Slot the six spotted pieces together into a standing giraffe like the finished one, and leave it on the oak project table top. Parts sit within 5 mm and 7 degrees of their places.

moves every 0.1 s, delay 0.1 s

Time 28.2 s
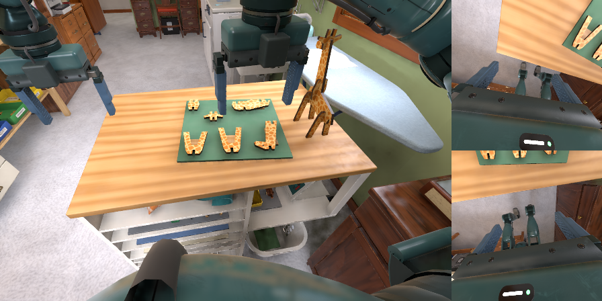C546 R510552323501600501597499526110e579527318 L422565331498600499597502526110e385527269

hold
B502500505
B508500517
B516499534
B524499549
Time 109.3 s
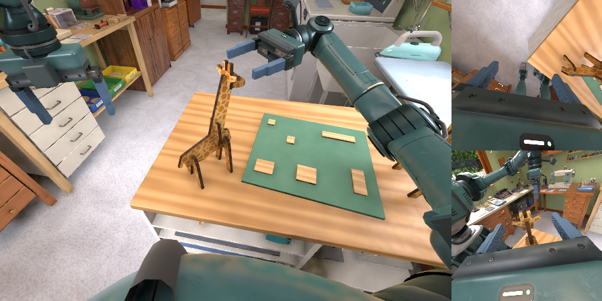C546 R508545363412516456455494589098e581560321 L426563335498600499597502526110e389525273

R491472490511511490500e522483494
R488472487511511490500
R486473487511511490500
R485475489512512490500
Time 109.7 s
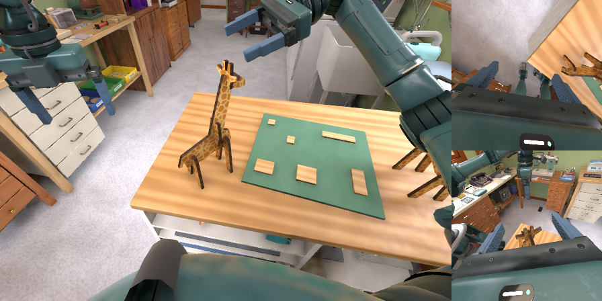C546 R504533359410535476469485594098e590553319 L426563335498600499597502526110e389525273

R485477490512511490500
R485480491511511490500
R487484494511511490500
R489488496510510491500
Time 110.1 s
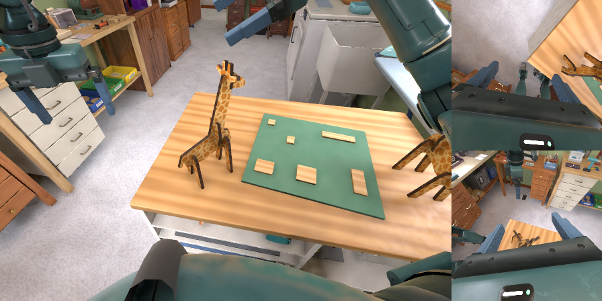C546 R498524354414551499482472594098e592543319 L426563335498600499597502526110e389525273

R492493498507506493500
R494496499504503496500
hold
hold
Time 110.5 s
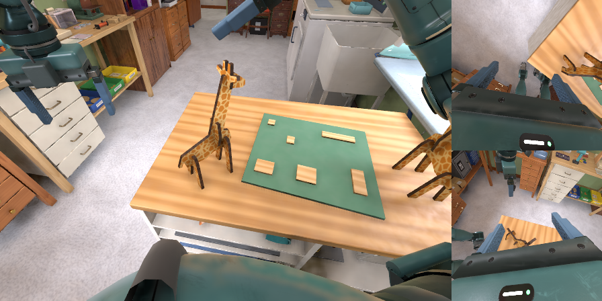C546 R494521354419558511487464592098e590536320 L426563335498600499597502526110e389525273

hold
hold
hold
hold
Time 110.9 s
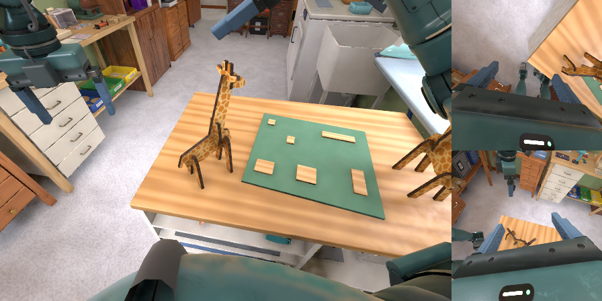C546 R495521354419558511487464593098e590536320 L426563335498600499597502526110e389525273

hold
hold
hold
hold
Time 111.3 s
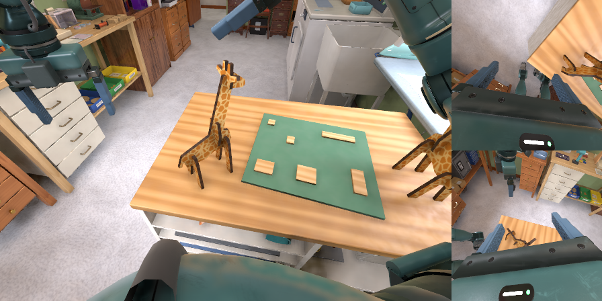C546 R495521354419558511487464593098e590537320 L426563335498600499597502526110e389525273

done
